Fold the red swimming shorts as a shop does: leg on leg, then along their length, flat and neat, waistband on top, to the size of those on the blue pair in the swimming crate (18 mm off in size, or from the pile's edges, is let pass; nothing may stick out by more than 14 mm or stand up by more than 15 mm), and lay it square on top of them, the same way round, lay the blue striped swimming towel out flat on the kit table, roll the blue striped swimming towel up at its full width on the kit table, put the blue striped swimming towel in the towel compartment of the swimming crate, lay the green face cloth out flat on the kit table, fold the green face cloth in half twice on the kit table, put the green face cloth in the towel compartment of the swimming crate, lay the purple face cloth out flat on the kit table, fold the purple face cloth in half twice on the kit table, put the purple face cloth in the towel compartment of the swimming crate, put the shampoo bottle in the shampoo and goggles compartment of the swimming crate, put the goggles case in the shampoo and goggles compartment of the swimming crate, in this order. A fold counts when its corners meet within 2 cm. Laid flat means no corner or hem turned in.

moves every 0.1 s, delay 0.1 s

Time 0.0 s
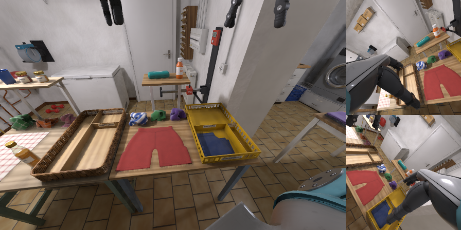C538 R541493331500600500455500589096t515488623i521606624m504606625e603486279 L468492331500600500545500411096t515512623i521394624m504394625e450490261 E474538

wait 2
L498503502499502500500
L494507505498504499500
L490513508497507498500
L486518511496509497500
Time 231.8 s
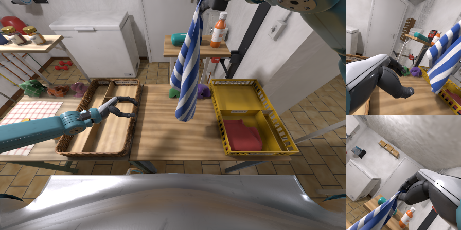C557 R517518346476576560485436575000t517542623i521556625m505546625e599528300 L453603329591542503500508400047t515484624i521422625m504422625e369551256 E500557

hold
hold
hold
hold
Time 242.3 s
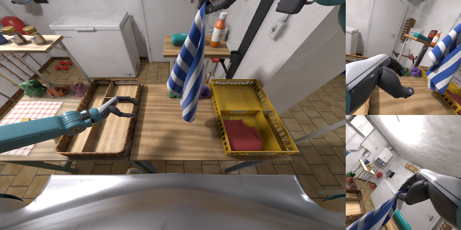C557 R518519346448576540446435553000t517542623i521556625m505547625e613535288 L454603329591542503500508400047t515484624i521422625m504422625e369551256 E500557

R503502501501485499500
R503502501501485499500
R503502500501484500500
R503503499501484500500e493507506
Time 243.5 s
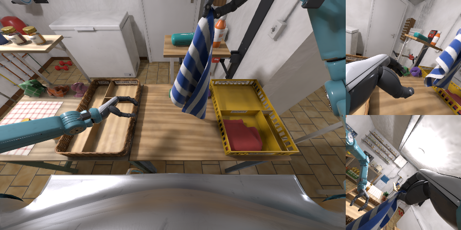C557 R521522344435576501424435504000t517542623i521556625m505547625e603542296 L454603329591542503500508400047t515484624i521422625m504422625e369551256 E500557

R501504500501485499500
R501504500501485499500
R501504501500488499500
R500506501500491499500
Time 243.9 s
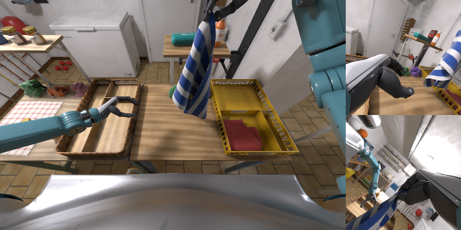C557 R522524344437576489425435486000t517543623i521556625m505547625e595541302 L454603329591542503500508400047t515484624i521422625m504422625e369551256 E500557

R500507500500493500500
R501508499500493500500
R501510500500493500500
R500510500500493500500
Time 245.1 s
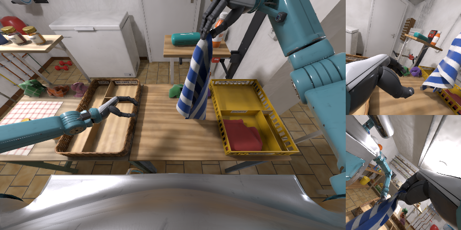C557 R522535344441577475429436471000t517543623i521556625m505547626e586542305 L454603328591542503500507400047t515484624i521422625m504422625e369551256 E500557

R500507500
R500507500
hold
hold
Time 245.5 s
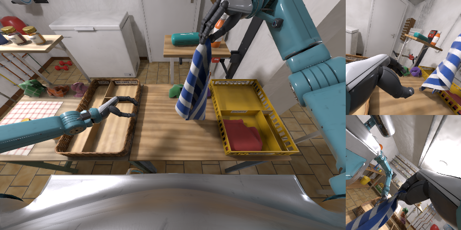C557 R522537344441577475429436471000t517543623i521556625m505547626e586543305 L454603329591542503500508400047t515484624i521422625m504422625e369551256 E500557

hold
hold
hold
hold
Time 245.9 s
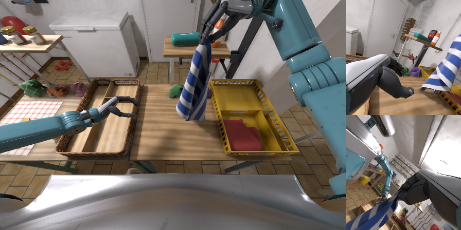C557 R522537344441577475429436471000t517543623i521556625m505547626e587544305 L454603329591542503500508400047t515484624i521422625m504422625e369551256 E500557

hold
hold
hold
hold
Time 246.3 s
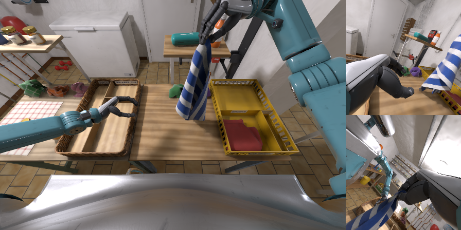C557 R522537344441577475429436471000t517543623i521556625m505547626e587544305 L454603329591542503500508400047t515484624i521422625m504422625e369551256 E500557

hold
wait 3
L502501500499500499500
L514507501498500496500i500501500
L527513501496499494500i501500500
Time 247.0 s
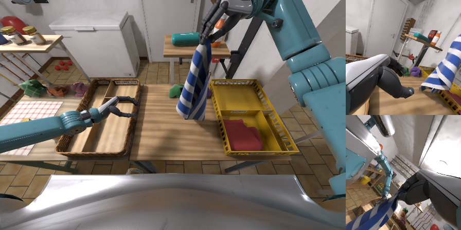C557 R522537344441577475429436471000t517543623i521556625m505547626e586544305 L454603328591541503500507400047t515484624i521422625m504422625e369551256 E500557

L532517502495498493500t500495500i500503500m500502500
L532517502495498492500t500499500i500501500
R500500500 L531517502495498492500t500496500i500503500
L530517502495497492500t500499500i500501500
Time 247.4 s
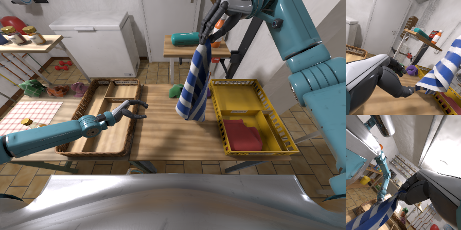C557 R522537344441577475429436471000t517543623i521556625m505547626e586544305 L466609329595532502502501400043t515482624i521424625m504424625e375564259 E500557

L529516502495497492500t500501500
L528516502495498492500t500501500m500501500
L527516502496498492500
L526516502495498492500
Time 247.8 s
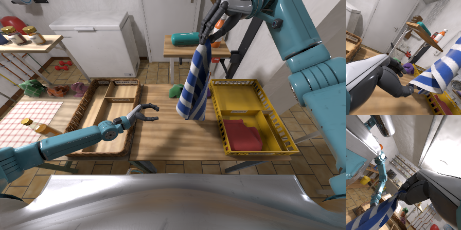C557 R522537344441577475429436471000t517543623i521556625m505547626e586544305 L481616330598519503505492400042t515482624i521425625m504425625e387579262 E500557

L525516501495498492500
L524515502494498491500
L523516502494497491500
L523516502494497491500
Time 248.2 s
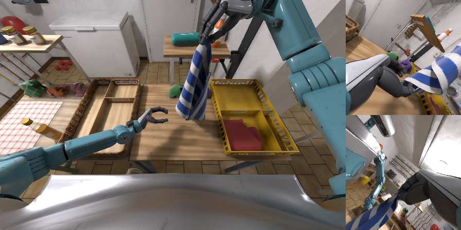C557 R522537344441577475429436470000t517543623i521556625m505547626e586544305 L491622331600506505506483402041t515482624i521425625m504425625e397586265 E500557

L522516501494498491500
L521515502494498490500
L520515502494497490500
L520514501494497491500
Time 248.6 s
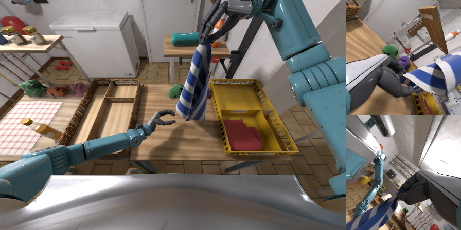C557 R522537344441577475429436470000t517543623i521556625m505547626e586544305 L499627332600494508506475403041t515482624i521425625m504425625e405590268 E500557

L519514501494498491500
L517514501494498491500
L510509502
hold
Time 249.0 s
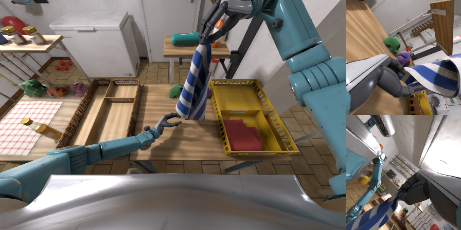C557 R522537344441577475429436470000t517543623i521556625m505547626e586544305 L507633333597481512505466406041t515482624i521425625m504425625e416594270 E500557

L500500500499499500500
hold
L500500500500500500500
hold
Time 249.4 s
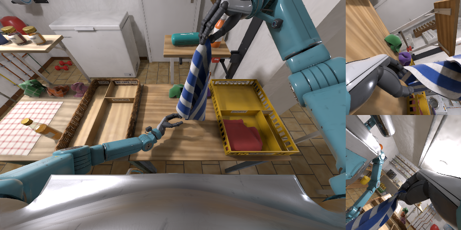C557 R522537344441577475429436471000t517543623i521556625m505547626e587544305 L508633333597480514506465407041t515482624i521425625m504425625e418595269 E500557

hold
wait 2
L501500500m500501500
L507498501t500497500i500502500
L512497502t500491499i500505499m500503499
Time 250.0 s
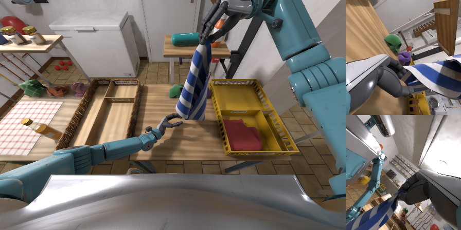C557 R522537344441577475429436471000t517543623i521556625m505547626e586544305 L509633333597480513505465406041t515482624i521425625m504426625e418595270 E500557

L514497502t500498500i500501500m500501500
L513497501t501491498i500506499m500504499
L512496502t500500501i500500501m500501500
L510495502t500497500i500501500
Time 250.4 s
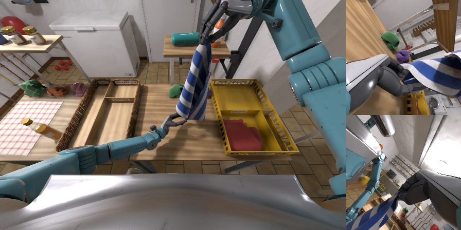C557 R522537344441577475429436471000t517543623i521556625m505547626e586544305 L514632334597480513505465406030t516474623i521430625m504429625e422596270 E500557

L508496502t501489498i500507499m500504500
L506497501t500499500i500503500m500504501
L503498501t500493498i500505499m500503499
Lt499506501i500499500m500501500
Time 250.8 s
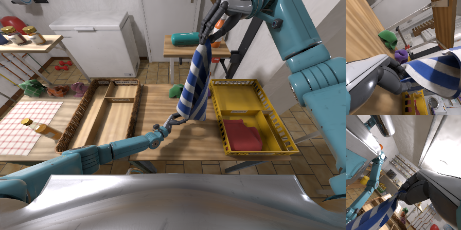C557 R522537344441577475429436471000t517543623i521556625m505547626e586544305 L517630335597480513505465406021t516469623i521434625m504432625e424596270 E500557

Li500499500
Lt499503501i500500501m500501501
Lt500498501i500502501m500504501
Li500503500m500504500
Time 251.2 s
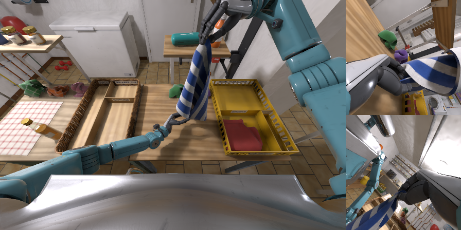C557 R522537344441577475429436471000t517543623i521556625m505547626e586544305 L518630335597480513505465406024t515472624i521434625m504433625e424596270 E500557

Lt500496500i500505500m500505500
Lt500496499i500503499m500502499
Lt501487496i500509497m500505498
Lt500498500i500501500m500501500
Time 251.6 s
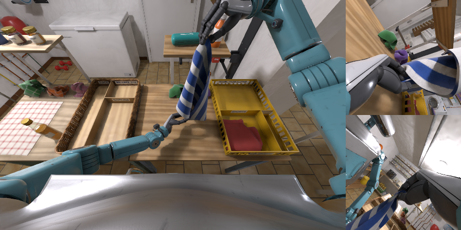C557 R522537344441577475429436471000t517543623i521556625m505547626e586544305 L518630335597480513505465406014t515467624i521439625m504438625e424596270 E500557

Lt501492498i500505499m500503499
Lt501487495i499509497m500505498
Lt502484494i499511496m500506498
Lt501485493i499510496m500505498
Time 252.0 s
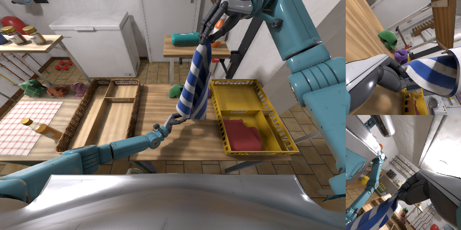C557 R522537344441577475429436471000t517543623i521556625m505547626e586544305 L518630335597480513505465406001t516460622i521443624m504444623e424596270 E500557

Lt503478490i499515494m500506498
Lt503477489i499516493
Li500517493m501505498
Lt504476489i501518493
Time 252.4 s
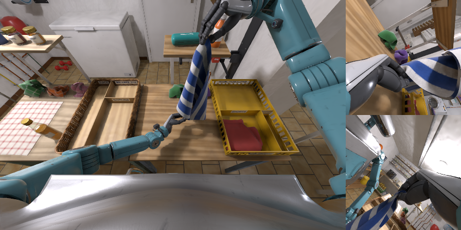C557 R522537344441577475429436471000t517543623i521556625m505547626e586544305 L518630335597480513505465406000t515459622i519443624m504447622e424596270 E500557

Lm500505499
Lt503476488i498519492m500505498
Lm500506498
Lt504477489i497519492
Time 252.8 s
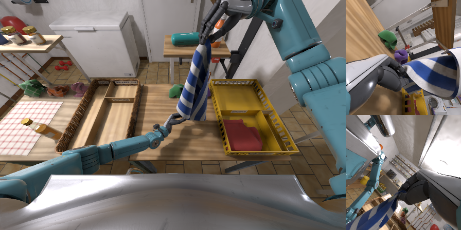C557 R522537344441577475429436471000t517543623i521556625m505547626e586544305 L518630335597480513505465406000t514457621i522444624m504448622e424596270 E500557

hold
Lt506476488i500520491m500506498
hold
Li500521491
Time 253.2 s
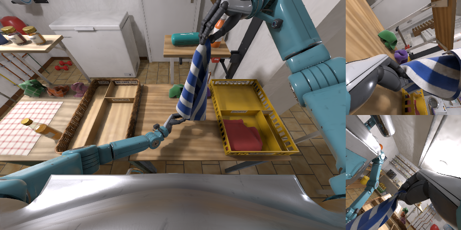C557 R522537344441577475429436471000t517543623i521556625m505547626e586544305 L518630335597480513505465406000t513457622i521445625m504448623e424596270 E500557

Lt506476488m501507497
Lt506476488
hold
Lt506475488
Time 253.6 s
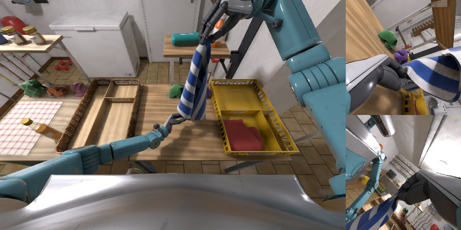C557 R522537344441577475429436471000t517543623i521556625m505547626e586544305 L518630335597480513505465406000t513456622i522449624m504448624e424596270 E500557

Lm501508497
Lm500508496
Lt506475487i497517491
Lm500509495
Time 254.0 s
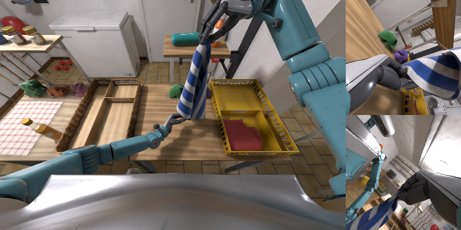C557 R522537344441577475429436471000t517543623i521556625m505547626e586544305 L518630335597480513505465406000t513455622i522449624m504448624e424596270 E500557

hold
hold
Li498518491m502508496
hold
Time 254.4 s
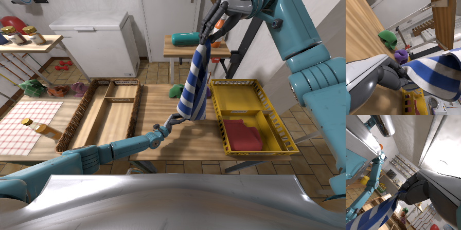C557 R522537344441577475429436471000t517543623i521556625m505547626e586544305 L518630335597480513505465406000t512455622i521449624m503448624e424596270 E500557

hold
Lm500509496
hold
hold
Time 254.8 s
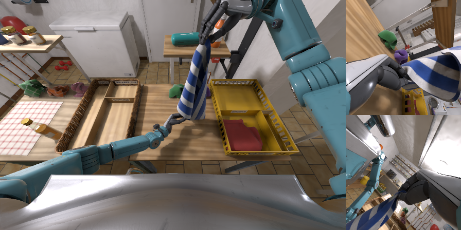C557 R522537344441577475429436471000t517543623i521556625m505547626e586544305 L518630335597480513505465406000t512455622i522449624m504449624e424596270 E500557

hold
Lt507475487
hold
hold
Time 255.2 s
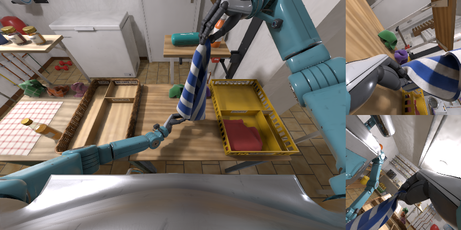C557 R522537344441577475429436471000t517543623i521556625m505547626e586544305 L518630335597480513505465406000t512455622i521451623m503449624e424596270 E500557

R501498500500507499500 L500499497501500502500
R501497499499514499500 L500496494502500504500
R503496498499516499500 L500495491503500506500
R503496499500516499500 L500495492504500506500
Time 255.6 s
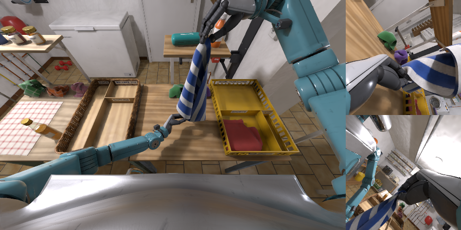C557 R522537344439577482425437480000t517543623i521556625m505547626e591545303 L518629333598483513507467406000t512455622i521451623m503449624e423597269 E500557

R501496500499517499500 L499495492503500505500
R501496500499517499500e524501484 L498494493503499505500
R502496499499516499500 L498494493503499505500
R503496498499516498500 L499494494503500505500
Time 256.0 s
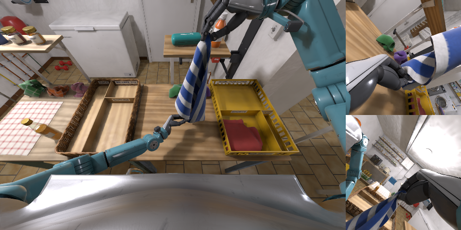C557 R523535344438579497421438500000t517543623i521556625m505547626e601548296 L517627330599491513510472404000t512455622i521451623m503449624e420599262 E500557

R503498499499517498500 L499494495503500505500i498515492
R502498500500517498500 L498494495504500505500
R502498499500516499500 L499493495503500505500
R502497499499516499500 L498493497503500506500
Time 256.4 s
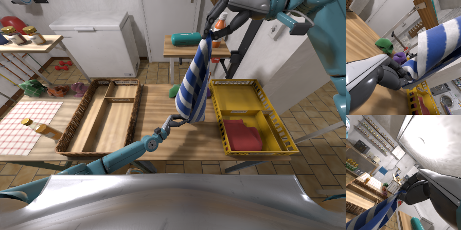C557 R524534345442580511422441519000t517543623i521556625m505547625e609546290 L516625328599498513512478403000t512455622i522451623m503449624e420601255 E500557

R503498499498516499500 L499492497504500506500
R503498500499516500500 L497493498504500506500e521509467
R503498499499516500500 L494494498504499507500e523508468
R503498499498516500500 L492494498504499507500e519505473
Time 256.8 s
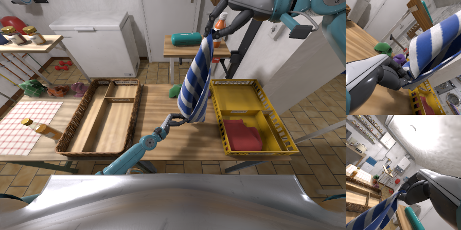C557 R526534345446581523428442538000t517543623i521556625m505547625e615543285 L515623327599506513514483402000t512455622i522451623m503449624e426605243 E500557

R503497499498516500500 L492494498504499507500e513502481
R503498500498516500500 L491494499504500507500e509501485
R503498499498517500500 L491493499504500507500e505500488
R504499499498517499500 L490492499504499507500e503500489
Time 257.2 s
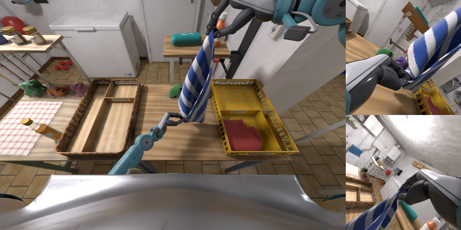C557 R527533345454582533441444558000t517542623i521556625m505546625e620538281 L511620326597518514516492402000t512455622i522451623m503449624e433606232 E500557

R504498499499516499500 L489492498504499506500e501499490
R504499500498516500500 L488492499504500507500t507475487e500499491
R504498500498516500500 L487492499504500507500
R504499500498516500500 L487491499504500507500e493499496
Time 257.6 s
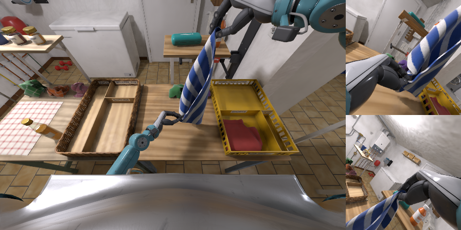C557 R529532345462583540454445570000t517542623i521556625m505546625e619537281 L507618325595525516517498401000t512455622i522451623m503449624e433606229 E500557

R505499500498517500500 L487491499504500507500e488499498
R505500500498516500500 L486490500504500507500e489499498
R506501501498511500500 L485489501503500508500e489499500
R508503502497506501500 L483487502502500509500e487498503
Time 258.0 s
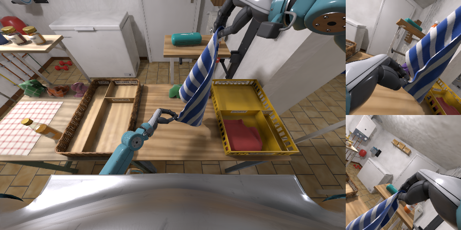C557 R532532345472584546471447580000t517542623i521556625m505546625e617535284 L501614325592534518517505402000t512455622i522451623m503449624e430606228 E500557

R510506502496504501500 L480484504502500510500e486498506
R510509502496504502500 L478482506502500510500
R511513502497504502500 L476480508502500509500
R512515503497503502500 L475479510501501509500
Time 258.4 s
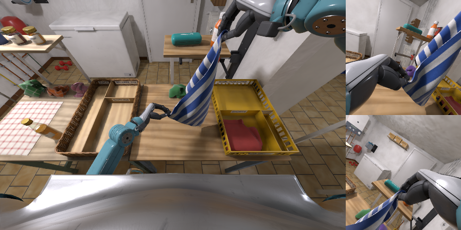C557 R536535346473586543478451584000t517542623i521556625m505546625e618536283 L492607327586547519516510402000t512455622i522451623m503449624e424605229 E500557

R512516503496503502500e508502489 L474479511501501510500
R512517503496504502500 L474479511502500510500
R512518502497504501500 L476479511502500510500
R512519502497504501500 L478479511501500510500
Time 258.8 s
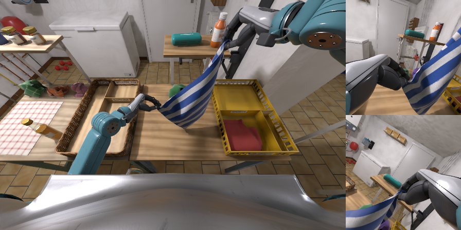C557 R541542347473587540483455588000t517543623i521556625m505546625e621538279 L480599332579558520514515402000t512455622i522451623m503449624e417603236 E500557

R511518502496504502500 L481480511501501510500
R510518502496503502500 L484482511502501510500
R510518502497502503500 L487483511502500509500
R510519502498502503500 L490483511502500509500
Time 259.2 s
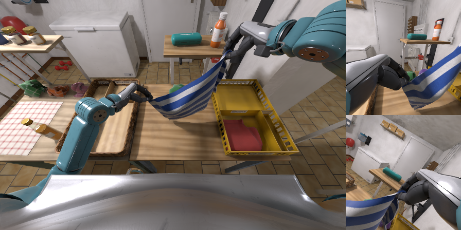C557 R545550348472589537489459590000t517543623i521556625m505546625e623540275 L472591336570568521511518402000t512455622i522451623m503448624e410600246 E500557

R510522502497502503500 L491482511503500509500
R510524502497501504500 L491482512503500509500
R510525501497501504500 L491483512503500509500
R510526501498501503500 L492483512503500509500
